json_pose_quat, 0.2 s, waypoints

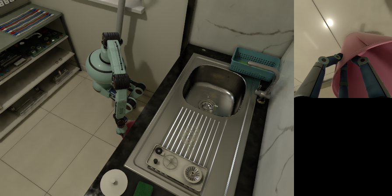R 201 -353 231, 0 0 -100, 88 48 0, 0, tips 0 -7 147, 6 6 145, -5 6 146. Base. Camera 750 -1008 1714, -28 58 -77, 91 42 -1
{"arm": {"position": [0.201, -0.353, 0.231], "rotation": [0.000, 0.508, 0.861, 0.001], "gripper": 0.000, "thumb": [0.000, -0.007, 0.147], "index": [0.006, 0.006, 0.145], "middle": [-0.005, 0.006, 0.146]}, "base": [0.000, 0.000, 0.000]}

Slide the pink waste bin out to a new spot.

{"arm": {"position": [0.199, -0.355, 0.235], "gripper": 0.025, "thumb": [0.000, 0.017, 0.131], "index": [-0.020, -0.011, 0.124], "middle": [0.020, -0.011, 0.124]}}
